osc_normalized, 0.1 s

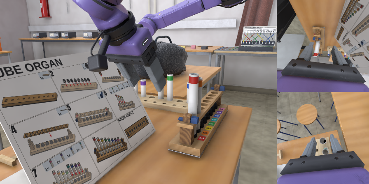R 766 -275 162, 57 1 -82, 2 -100 0, 47. L 380 180 216, -7 -57 -82, 99 -11 0, 62. Base. Camera 117 603 330, 54 -80 -27, -83 -55 -2

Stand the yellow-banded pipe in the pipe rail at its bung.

[0.000, 0.000, 0.000, 0.001, -0.004, -0.003, 0.11, 0.000, 0.000, 0.000, 0.000, 0.000, 0.000, -0.31, 0.000, 0.000, 0.000]
